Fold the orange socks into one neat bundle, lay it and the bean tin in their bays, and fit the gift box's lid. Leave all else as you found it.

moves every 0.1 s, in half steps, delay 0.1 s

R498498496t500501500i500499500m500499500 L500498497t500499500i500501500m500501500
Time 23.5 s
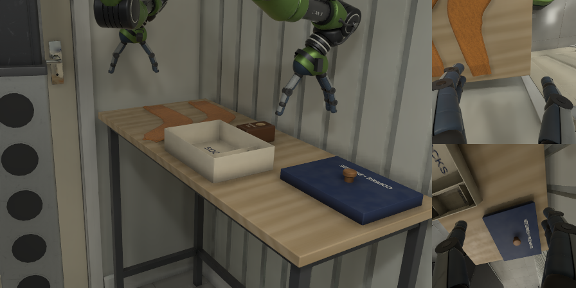C520 R559585552500600500595500532126t500425646i512574647m488574647e516504500 L434585663500600500405500468126t500575645i512426647m488426647e435530583

R498502496501500498500t500509500i500491500m500491500 L508498496500504500500t500491500i500509500m500509500
R496506495501500496500t500512500i500488500m500488500 L522496491500508500500t500488500i500512500m500512500
R495512494503500492500t500511500i500489500m500489500 L539494487500516500500t500489500i500511500m500511500
R493518492505500489500t500510499i500490499m500490499 L555492483500520500500t500489500i500511500m500511500
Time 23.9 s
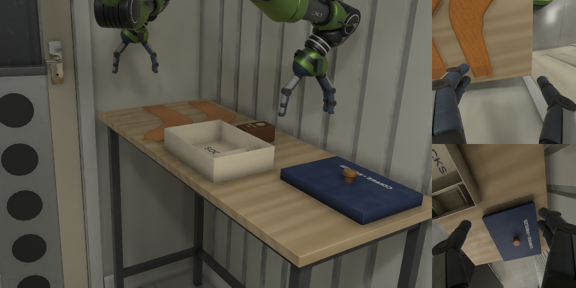C520 R559586552502600500595498532109t500436646i512562647m488562647e515505499 L437585662500600500404500471110t500564646i512437647m488437647e436530582

R493520492505500486500t500511500i500489500m500489500 L564492480501526498500t500489500i500511500m500511500
R493520492505500486500t500511500i500489500m500489500 L571492478501528498500t500489500i500511500m500511500
R492514494505500486500t500512500i500488500m500488500 L572492476501530498500t500489500i500511500m500511500
R489508492505498486500t500511500i500489500m500489500 L575492476500532500500t500489500i500511500m500511500
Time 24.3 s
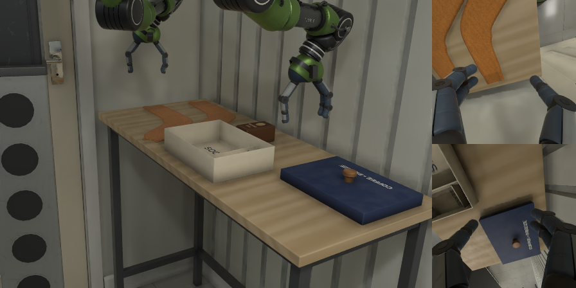C520 R558589552509600503594490532083t500449646i512550647m488550647e510511496 L448584659500600500401500487084t500551646i512450647m488450647e438531579

R485506489504498488500t500511500i500489500m500489500 L575492476500534500500t500489500i500511500m500511500
R481504489504496488500t500511500i500488500m500488500 L577494477500536500500t500489500i500511500m500511500
R479502487505496489500t500512500i500488500m500488500 L579492476501538498500t500489500i500512500m500512500
R477502488505496489500t500504499i500497499m500497499 L581492478501540498500t500496499i500503499m500503499
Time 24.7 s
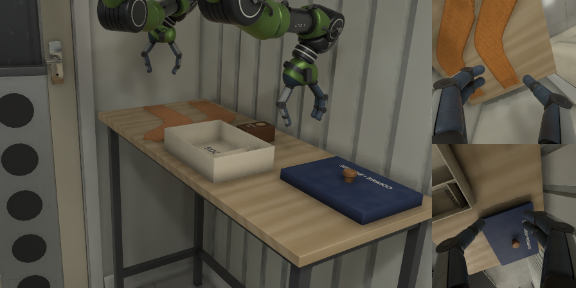C520 R556590550516599505593484533060t500461646i512538647m488538647e506515492 L460583655500600500400500504062t500540646i512461647m488461647e440531577

R478502486505496489500t500516497i500488498m500488498 L583492474498542499500t500484497i500512498m500512498
R478502486504496488500t500504499i500497499m500497499 L585494473498540499500t500497500i500502500m500502500
R478502486504496488500t500516496i500487498m500487498 L583494472500540500500t500485497i500512498m500512498
R475502487503496490500t500496501i500501501m500501501 L580494469501540498500t500503501i500500501m500500501
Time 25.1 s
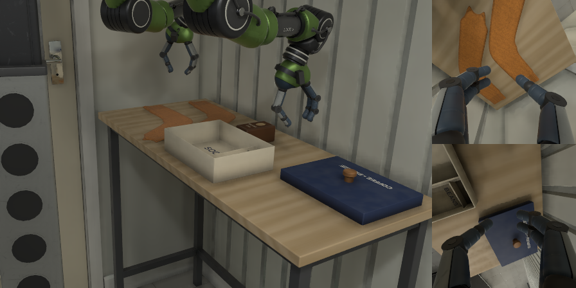C520 R553591549522597508591477535040t500472644i512529646m488529646e499521487 L474582652500600500404500528043t500529645i512469646m488469646e443531575

R472500487504496491500 L576496467501540498500
R468500486504494491500 L576498464500540497500
R463498483504494491500 L578500461498538499500
R459498482504492491500 L578502458500540500500
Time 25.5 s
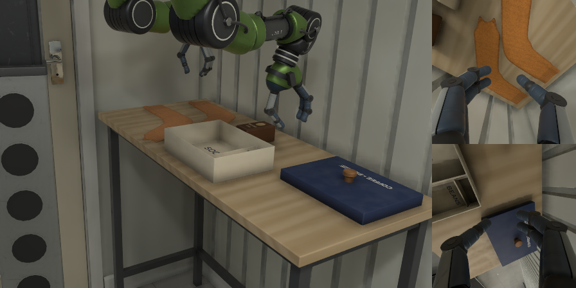C520 R548591547528595512588470537044t500469645i512530646m488530646e491526481 L489582646500600500415500552044t500531645i512470647m488470647e446531573

R454498481504492491500i500501500m500501500 L579502456500540500500
R453500480506490492500 L580504455501542498500
R450502481506490492500 L580502452500540497500
R448502479506490492500 L580502452500540497500
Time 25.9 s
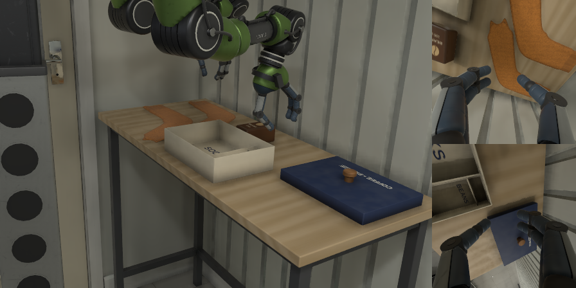C520 R541591544531594515585465541045t500468645i512530647m488530647e486529476 L501583639500600500427500569044t500531645i512470647m488470647e448531571

R448500479504490491500 L579498454498540499500
R449498478503490492500 L580498455500540500500
R451498479503490492500 L578498455500538500500
R454500481505492494500 L573498454501536498500
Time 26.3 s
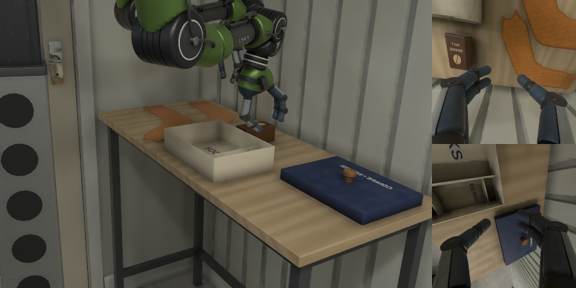C520 R533591541535592519580460544045t500468645i512530647m488530647e478532468 L515583632500600500445500584044t500532645i512470647m488470647e451531570

R457500484505492494500 L568496455500532497500
R462500484504492495500 L559498457500530497500
R466498485504492495500 L553500462500526500500
R472500487 L545502469500524500500
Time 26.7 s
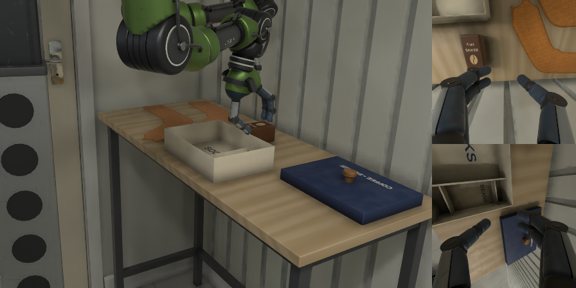C520 R525591539537590524576456548045t500468645i512530647m488530647e472533460 L527583624500600500464500593044t500532645i512470647m488470647e456530569

R479498492502496497500 L533500479500518500500
L517500487
hold
hold
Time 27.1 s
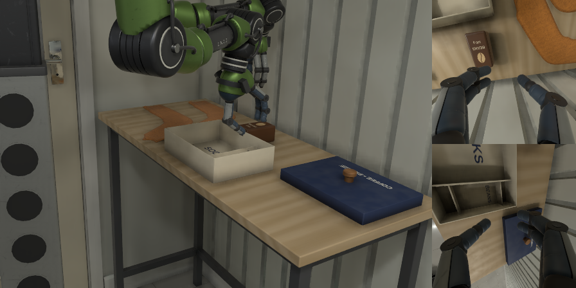C520 R523591538538589525575454549045t500468645i512530647m488530647e470534458 L531583621500600500471500596044t500532645i512470647m488470647e458529569

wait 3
R498500496 L497498498
L495496496
hold
hold
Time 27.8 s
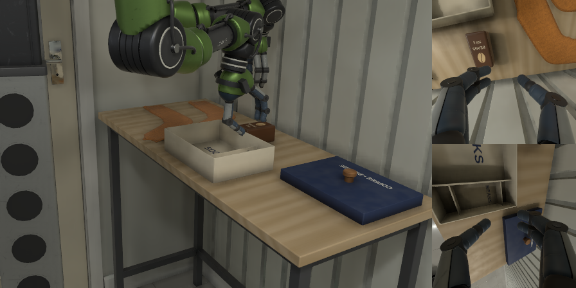C520 R523591538538589525575454549045t500468645i512530647m488530647e470534458 L531583621500600500471500596044t500532645i512470647m488470647e458529569

hold
hold
B501503502
B502511505
R498498499 B504523511
